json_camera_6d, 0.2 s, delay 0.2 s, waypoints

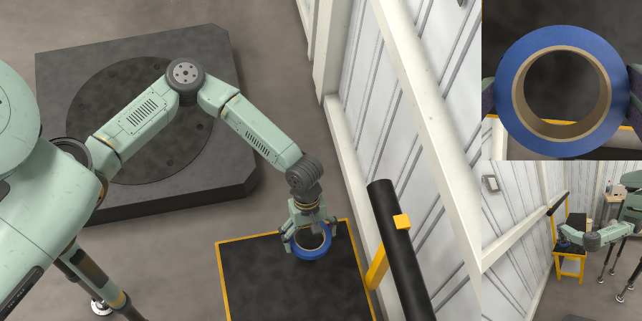R 180 205 1573, 13 71 69, -96 25 -8, 111. Camera 2206, -5 -46 -89
{"arm": {"position": [0.180, 0.205, 1.573], "rotation": [0.231, 0.655, -0.719, -0.964, 0.253, -0.080], "gripper": 0.111}}

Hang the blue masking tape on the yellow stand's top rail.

{"arm": {"position": [0.200, 0.107, 1.500], "rotation": [0.157, 0.288, -0.945, -0.970, 0.223, -0.093], "gripper": 0.099}}
